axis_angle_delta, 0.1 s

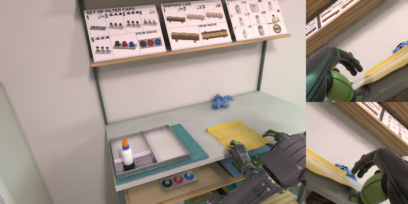R 434 -107 17, 88 8 -47, 47 4 88, 31, tips 15 24 124, 24 70 125, 6 69 125, -10 40 66, -21 39 59. L 432 106 16, 87 -14 -48, -47 8 -88, 31, tips 15 -24 124, 24 -70 125, 7 -70 125, -10 -40 66, -21 -39 60. Base. Camera -258 694 699, 88 -23 -41, -28 -95 -9

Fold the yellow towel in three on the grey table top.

right position: 0.1 0.1 0.6; rotation: -0.17 -0.97 -0.15 0.1; gripper: 3.1; thumb: 0.0 0.0 0.0; index: 0.0 0.0 0.0; middle: 0.0 0.0 0.0; ring: 0.0 0.0 0.0; little: 0.0 0.0 0.0
left position: 0.0 0.0 0.6; rotation: -0.73 -0.63 0.26 0.1; gripper: 3.1; thumb: 0.0 0.0 0.0; index: 0.0 0.0 0.0; middle: 0.0 0.1 0.0; ring: 0.0 0.0 0.0; little: 0.0 0.0 0.0
base: 0.0 0.0 0.0
